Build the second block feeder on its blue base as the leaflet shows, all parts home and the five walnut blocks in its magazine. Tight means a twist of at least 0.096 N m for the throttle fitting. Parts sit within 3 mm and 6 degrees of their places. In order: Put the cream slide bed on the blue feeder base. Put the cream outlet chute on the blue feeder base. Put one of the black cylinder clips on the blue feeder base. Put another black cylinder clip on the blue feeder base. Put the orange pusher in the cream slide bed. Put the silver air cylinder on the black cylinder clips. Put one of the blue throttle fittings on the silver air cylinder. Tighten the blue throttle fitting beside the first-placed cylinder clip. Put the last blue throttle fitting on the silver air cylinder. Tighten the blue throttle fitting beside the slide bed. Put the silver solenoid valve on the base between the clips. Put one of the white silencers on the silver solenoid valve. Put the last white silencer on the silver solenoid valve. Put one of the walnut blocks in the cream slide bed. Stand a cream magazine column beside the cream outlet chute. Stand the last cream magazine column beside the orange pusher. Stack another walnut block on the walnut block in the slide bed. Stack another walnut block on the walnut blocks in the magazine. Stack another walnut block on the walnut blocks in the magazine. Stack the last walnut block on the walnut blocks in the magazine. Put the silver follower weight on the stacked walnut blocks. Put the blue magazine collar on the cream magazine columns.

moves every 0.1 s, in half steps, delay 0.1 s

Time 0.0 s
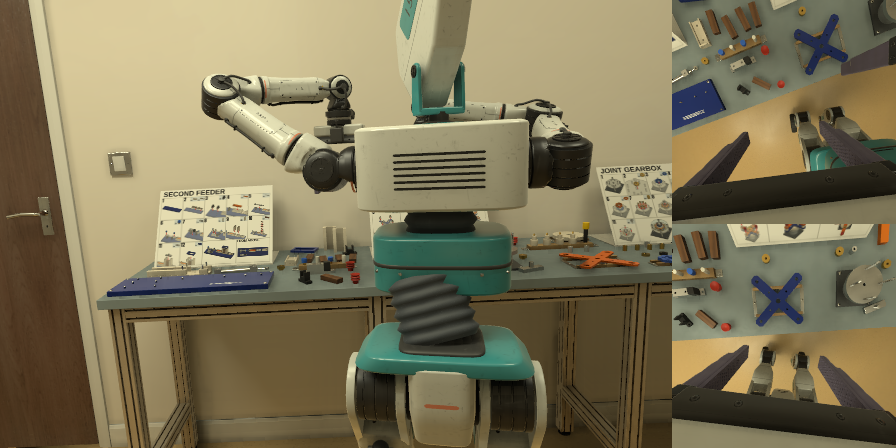C511 R562553580500600500597500477128e633499559 L505537568499600500597500477128e436474537

hold
B500500502
B500500506
B500500512
B500500519
B500500525
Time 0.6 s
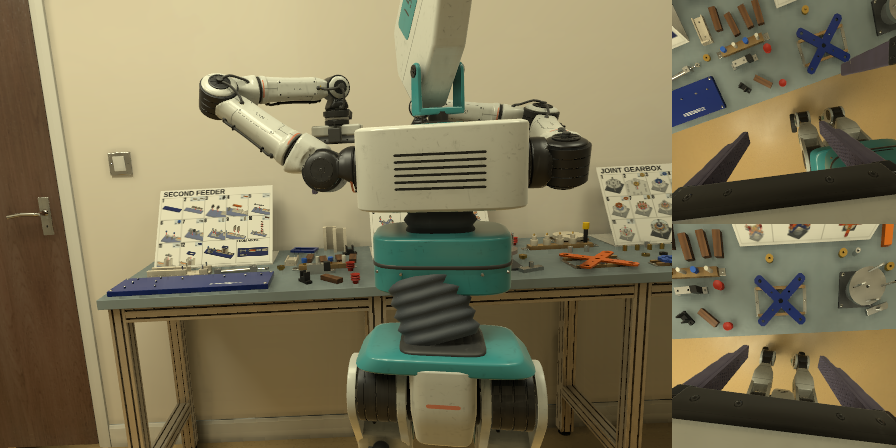C511 R559553580500600500598500481128e630499562 L502537566499600500598500481128e435474533

R498500500 B500500530
B500500536
B500500542
L498500498 B500500547
B500500552
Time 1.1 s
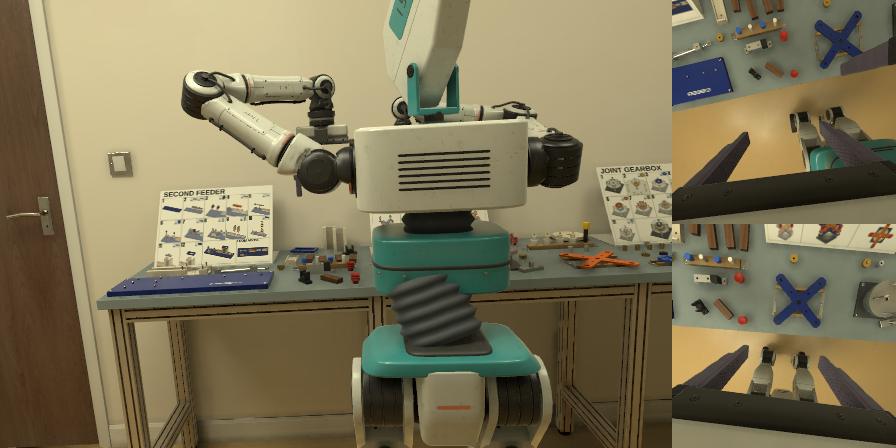C511 R545553580500600500600500495128e618499572 L491537558500600500600500495128e429475515

B500500557
B500500561
B500500565
B500500569
B500500572
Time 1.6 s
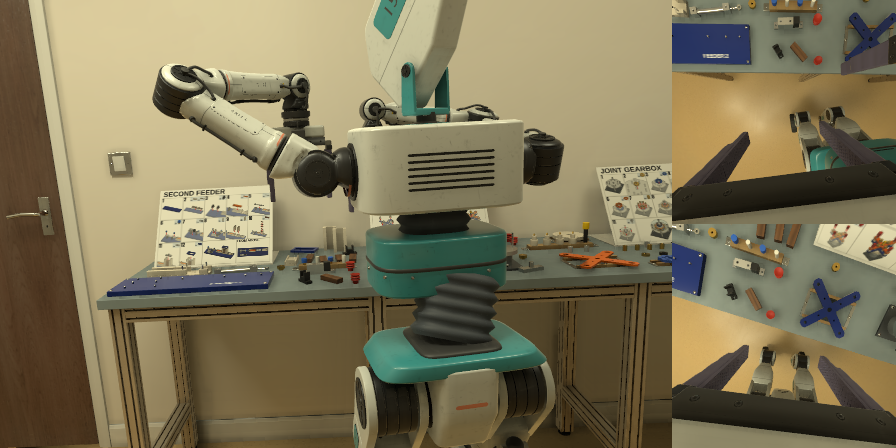C511 R523553576500600500598500520128e596499586 L476537541500600499598500519128e426475485

B500500575
B500500577
B500500579
R498500498 B500500581
B500500583
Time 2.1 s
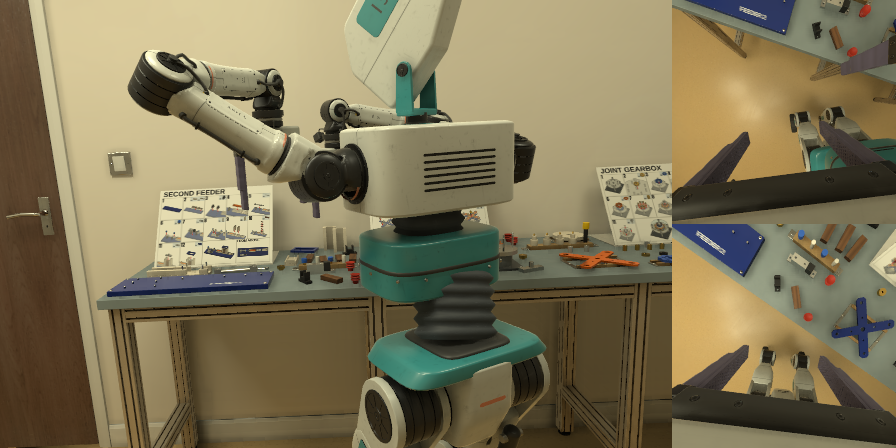C511 R498553563500600500588500548128e564499594 L463537516500600499588500548128e433475448

R500500500 B500500583
B500500583
B500500583
B500500583
B500500582
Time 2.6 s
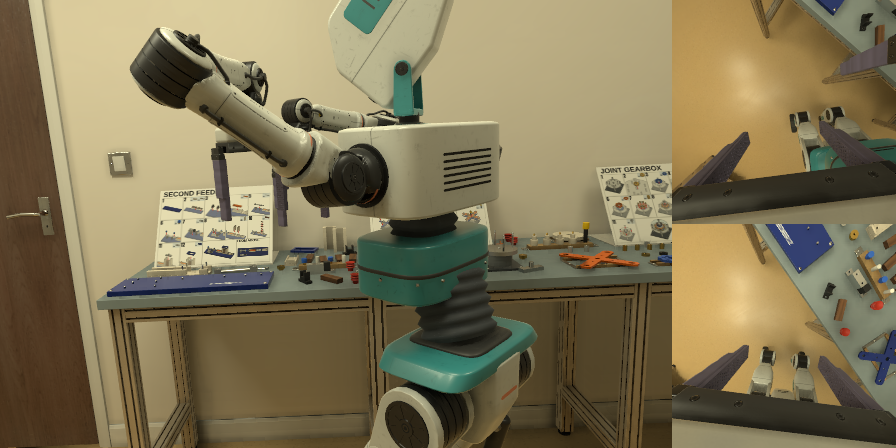C511 R476553542500600500568500573128e530499593 L459537486500600500568500573128e452475412

B500500580
B500500577
B500500575
B500500573
B500500570
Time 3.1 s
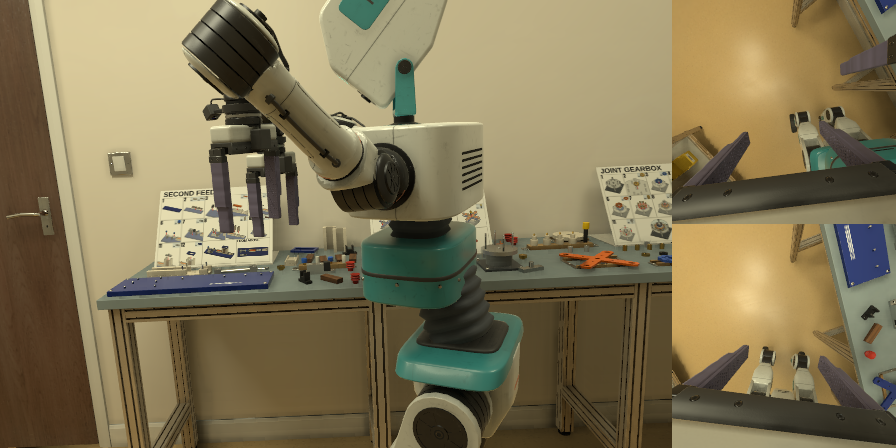C511 R464553517500600500543500590128e500499582 L463537459500600500543500590128e478475386

B500500566
B500500561
B500500557
B500500553
B500500548
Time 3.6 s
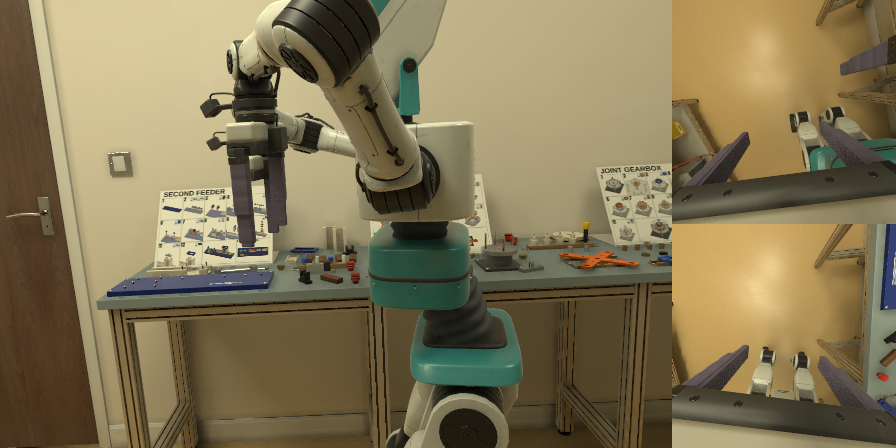C511 R459553496500600500521500598128e479499567 L472537439500600500521500598128e504475371

B500500542
R500500502 B500500537
B500500531
B500500525
B500500519
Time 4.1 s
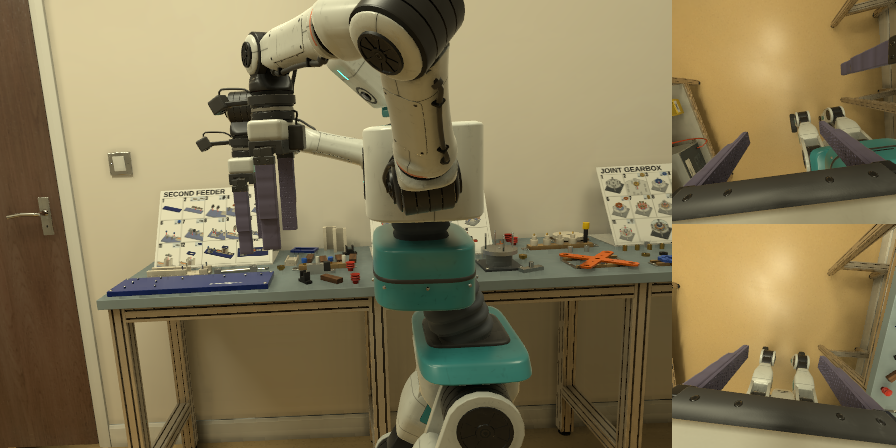C511 R459553484500600500508500600128e469499557 L480537429500600500508500600128e520475366

L498500502 B500500514
R500500502 B500500508
B502500502
B508500500
B517500500
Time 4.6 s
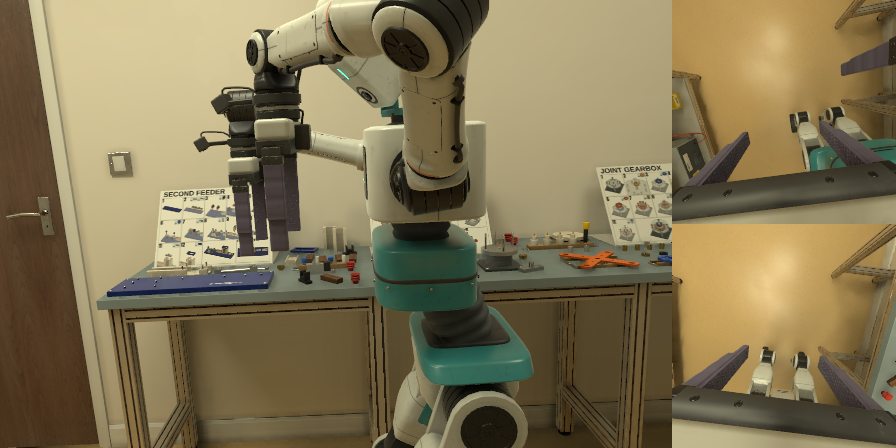C511 R458552482500600500505500600128e466499555 L480537427500600500505500600128e522474366

B527500500
B536500500
B543500500
B550500500
B556500500
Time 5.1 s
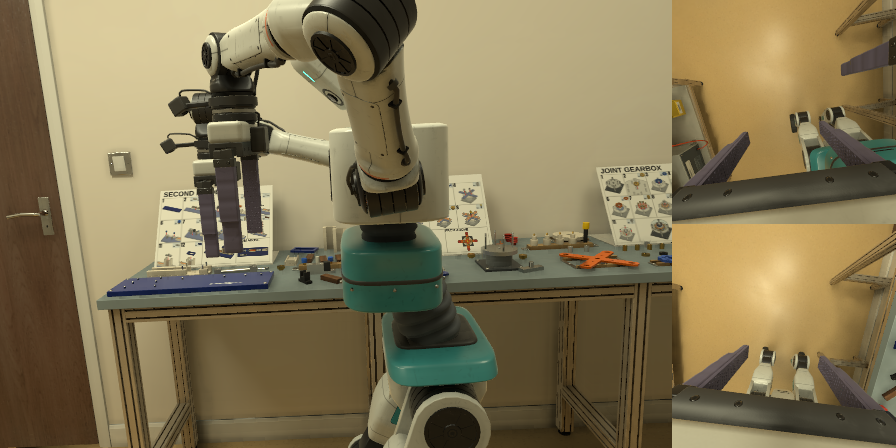C511 R437552483500600500505500600128e445499556 L459537429500600500505500600128e501474367

B561500500
B565500500
B567500499
B567500499
B566500500
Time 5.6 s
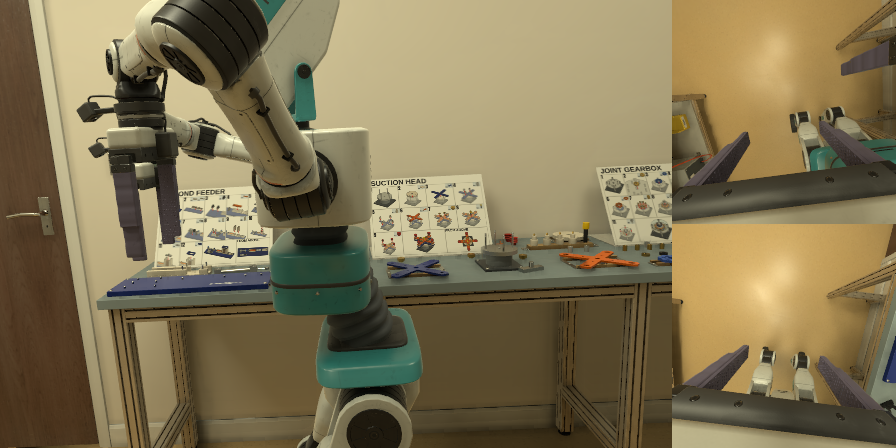C511 R401553485500600500505500600128e410499558 L423537431501600500505500600128e465474369

B565500500
B562500500
B557500500
B551500500
B545500500
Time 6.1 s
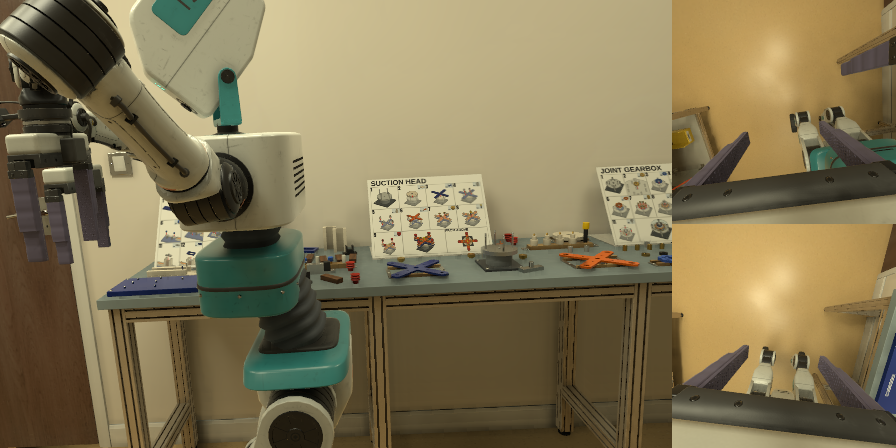C511 R368553487500600500505500600128e376499560 L389537432501600500505500600128e432474371

B537500500
B528500500
B519500500
B510500500
B503500498
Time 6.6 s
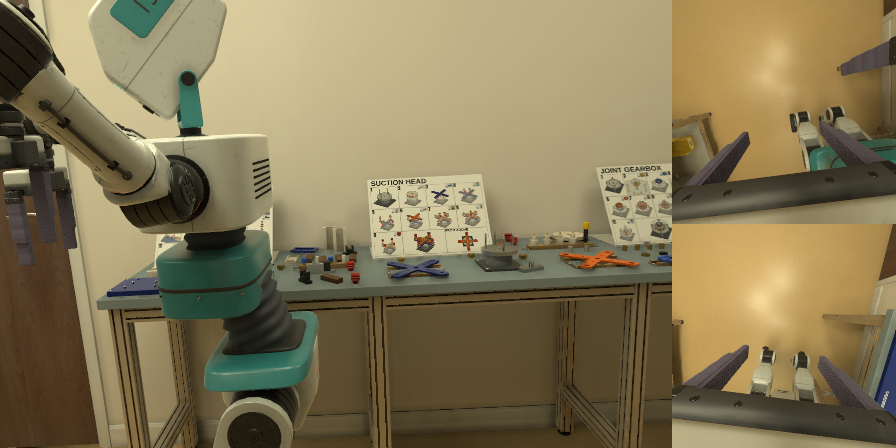C511 R354553487500600500505500600128e362499561 L375537433501600500505500600128e418474371

B501500494
B502500487
B503500480
B504500474
B505500468
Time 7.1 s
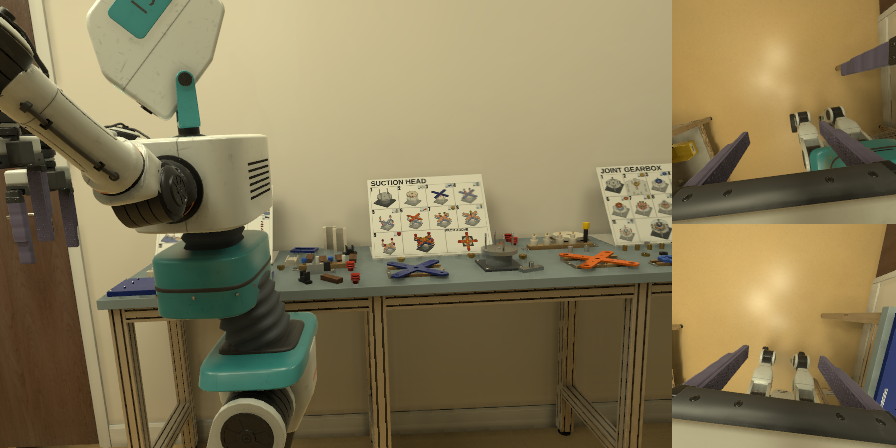C511 R353553493500600500511500599128e365499565 L371537437500600500511500599128e410474373

B506500461
L498500502 B506500455
R500500502 B507499450
B508499445
B508500440
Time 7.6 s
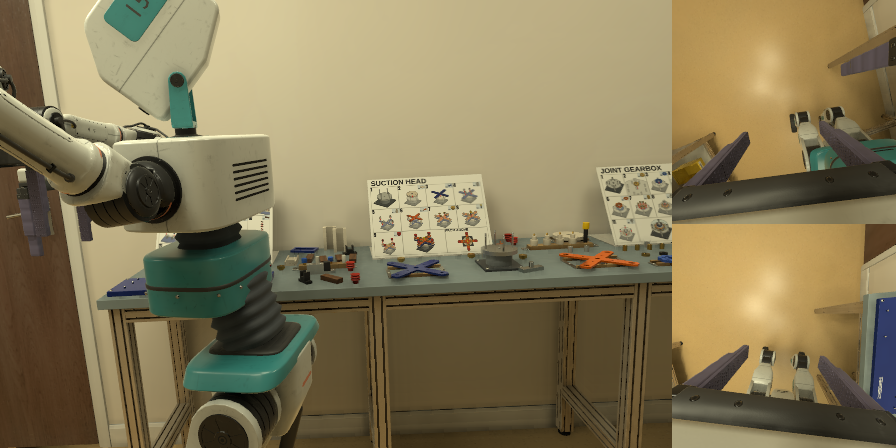C511 R351553510500600500529500596128e376499580 L359537453500600499529500596128e385474383

B509500436
R500500500 B509499432
B510499428
B510499425
B511499422
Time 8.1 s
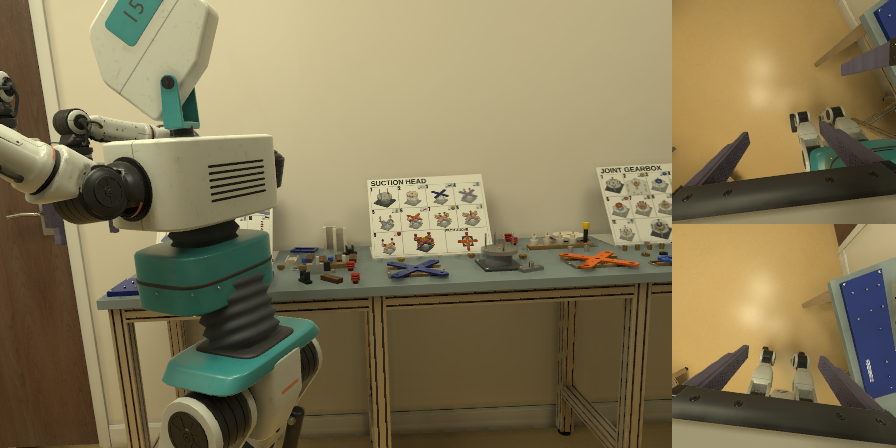C511 R353553537500600500553500585128e396499596 L346537479500600499553501585128e352474404

B511499420
L500500502 B511500419
B511500418
B511499417
B511499417
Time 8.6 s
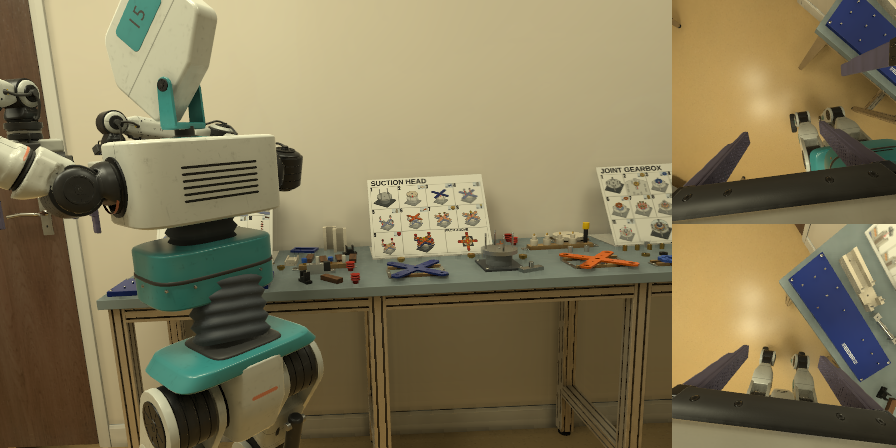C511 R365553564500600500577500564128e425499608 L340537512500600499577500564128e323474439

B512499418
B512499419
R500500500 B511499421
B510499424
B510499427
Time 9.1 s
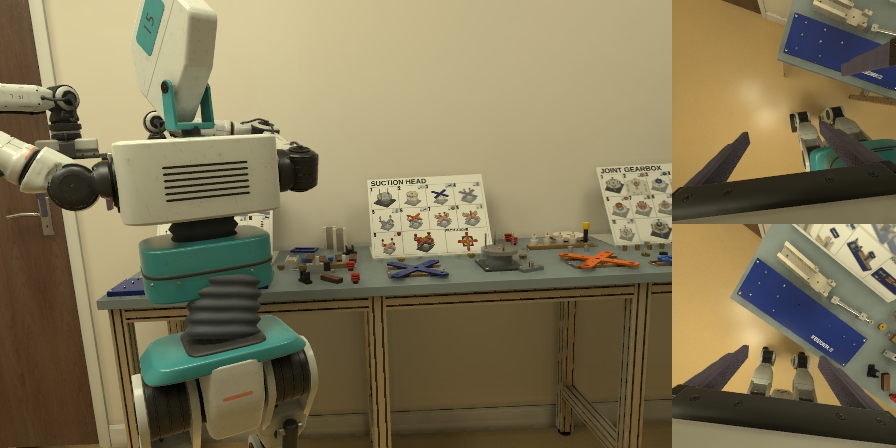C511 R385553587500600500593500537128e455499610 L345537545500600499593501537128e307474481

B509500429
B509500433
B509499437
B508499442
L500500500 B507500447
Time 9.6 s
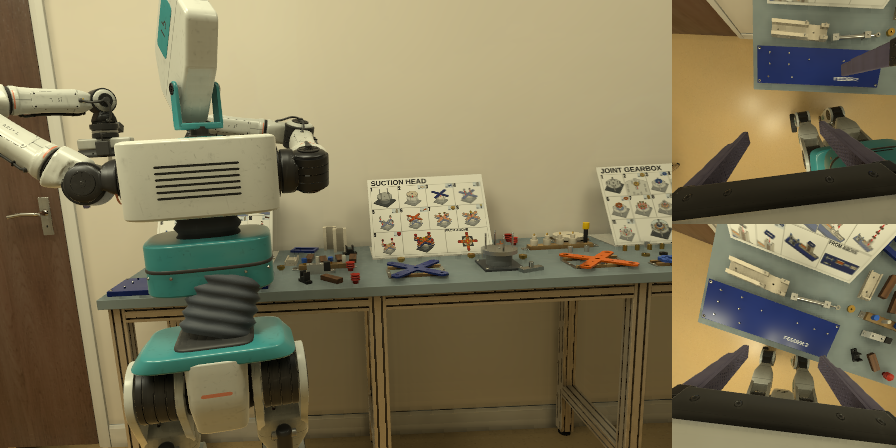C511 R406553601500600500599501513128e479499605 L356537570500600499599501512128e303474517

B506500453
L498500498 B506500458
B505500464
R498500500 B504500471
B503500477
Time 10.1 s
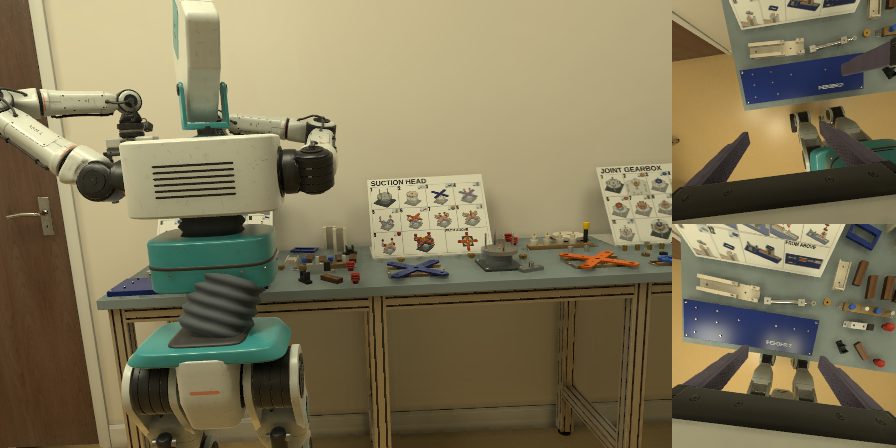C511 R419553606499600500600501497128e493499599 L366537583499600499600501497128e305474539

B502500483
L498500498 B502500490
hold
hold
L500500500
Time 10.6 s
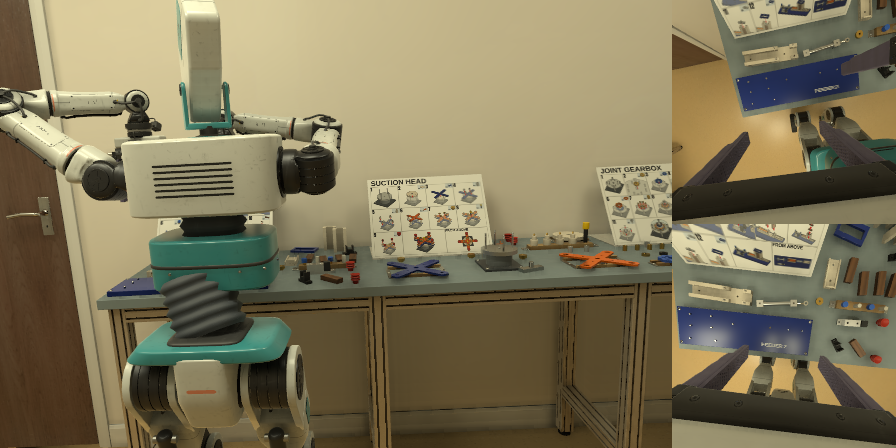C511 R422553607500600500600500494128e496499598 L368537586499600499600501494128e306475544

hold
hold
hold
R528506505 L509510530510500500500
R554512509502500500500 L517518560518500500500
R566514513502498500500 L523520572520498500500
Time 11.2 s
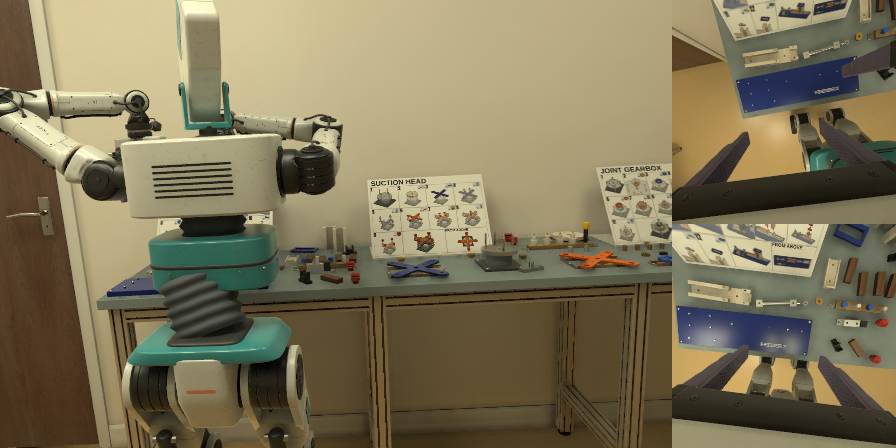C511 R426553608500600500600500494128e501500597 L369539590500600504600501494128e307473546

R566512513502498500500 L523518572522498500500
R564512511 L519518570524500498500
R564514511502500500500 L519516568524500498500
R564514511504498498500 L521516570524498500500
R564514511 L521518572524498500500
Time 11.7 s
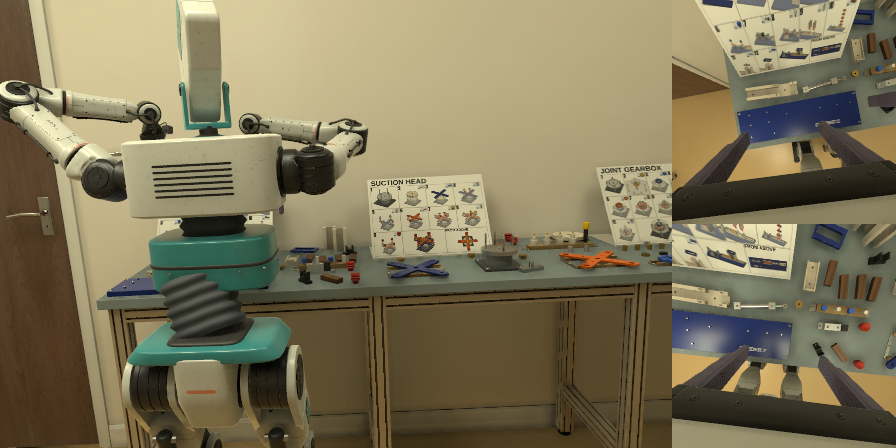C511 R445557611499600503600501495128e519504593 L375544609500597524600501495128e313468553

R564514513 L521518570522500498500
R562514513502500500500 L521516568522500498500
R564514511 L521516570524498500500e515506540
R566514511502498498500 L519516570524498500500e511516546
R564512513502498498500 L519518570524500498500e509522546
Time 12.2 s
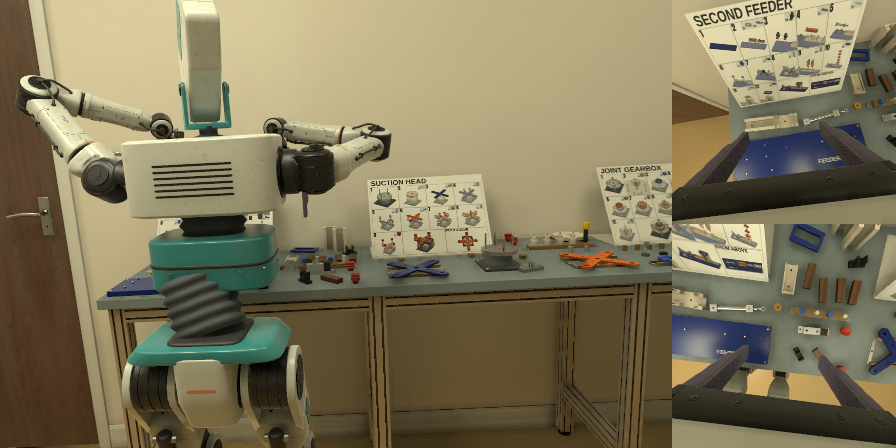C511 R463561614499600505600501496128e533508586 L381549628500590544600501496128e319468563

R562512513504500500500 L521516568524500498500e505530550
R564514511 L521516568524498498500e505538554
R564514511502500498500 L521516570524498500500e507540554
R564514513502498498500 L519516568522500500500
R558512511 L519514562522500498500
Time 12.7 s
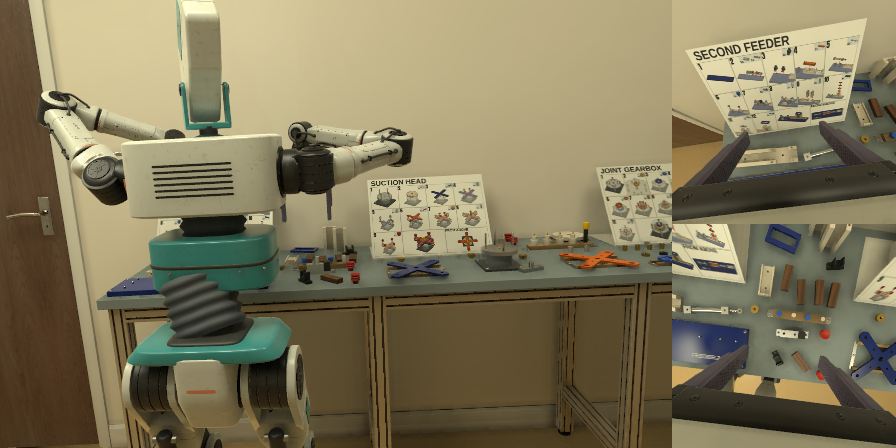C511 R480565617500600508600500497128e546512575 L387554647501579561600501497128e323476577

R536508505 L513506538
R512502502
L498500502502498500500
L498500500e496506502
hold
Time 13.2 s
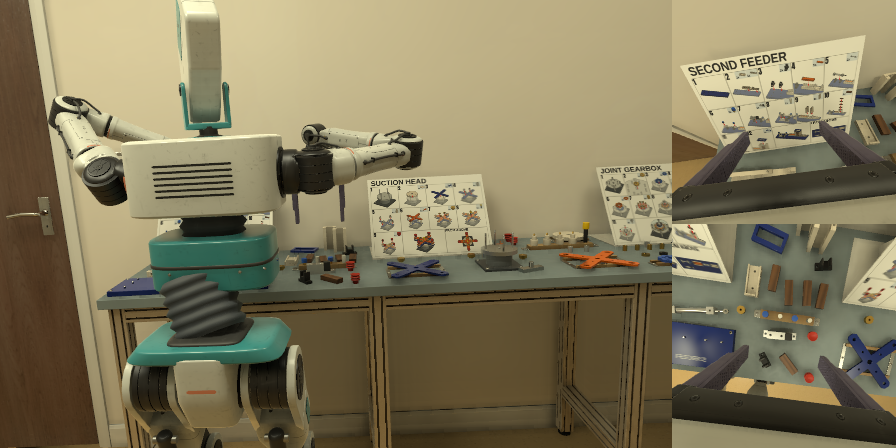C511 R487566618500600508600500498128e548513573 L389556653501574568600500498128e325478580

hold
hold
L498498500
L490494502500496498500
L478490502502492498500
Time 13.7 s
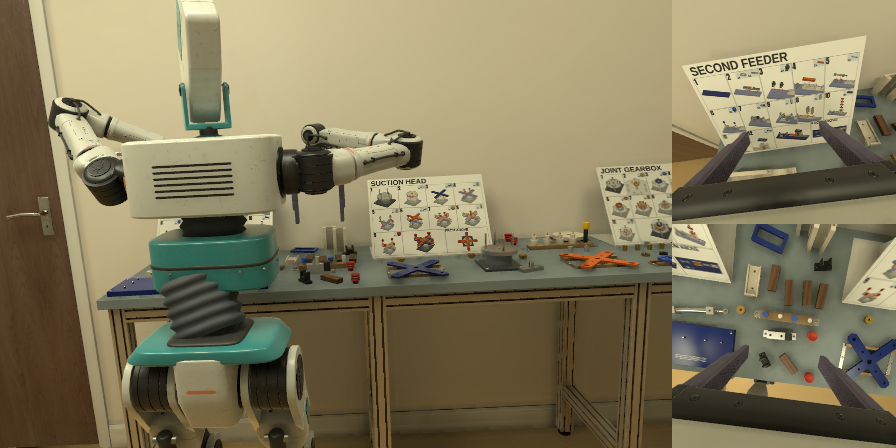C511 R487566618500600508600500498128e548513573 L388555653501574568600500499128e324478579

L466486503502486496500e490492484
L456482503500482496500
L446476503502478494500e483488472
L436472501502472492500
L430468497502468488500e477490460
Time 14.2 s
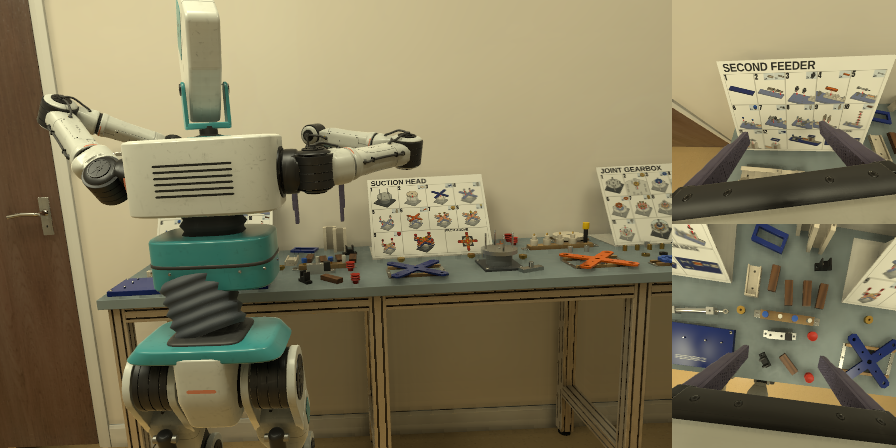C511 R487566618500600508600500498128e548513573 L375549654492573568598494518128e319476573

L424468494502466486500e475490454
R500500500502500500500 L418466488504462484500e471492451
L416468480504460482500e471496449
L417470474502458478500e469500445
L419472470501456474500e469506443
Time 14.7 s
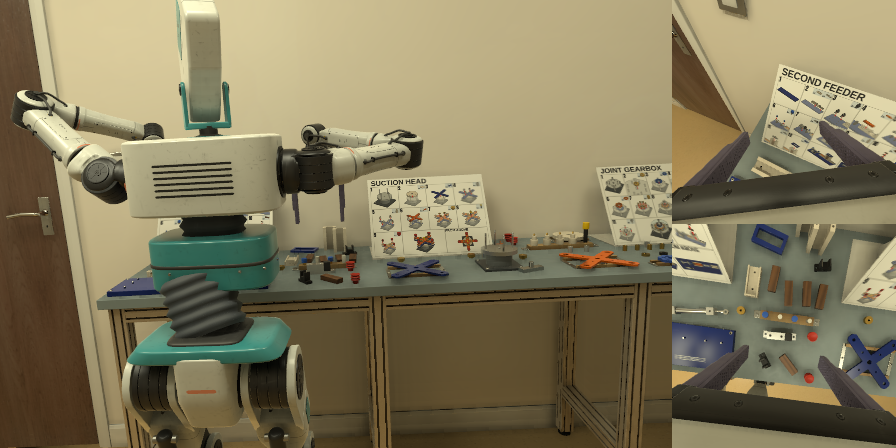C511 R487566618500600509600500498128e548513572 L353540650481574565583477551128e310475558

L423476464501454472500e469512443
L431484457499456468500e469520443
L439490453499456466500e467526443
L441506449498462476500e469532449
L431532445496480506500e475532456
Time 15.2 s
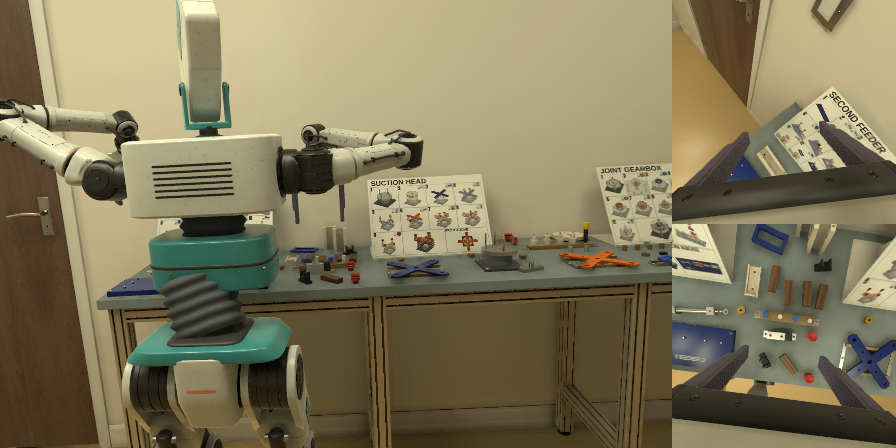C511 R487566618500600509600500498128e548513572 L335537638479580556547458578128e301482542

L423548448495500534500
L431552451489512538500e481530470
L449554461482516522500
L469556473478520504500
L488558478476524496500e482558484
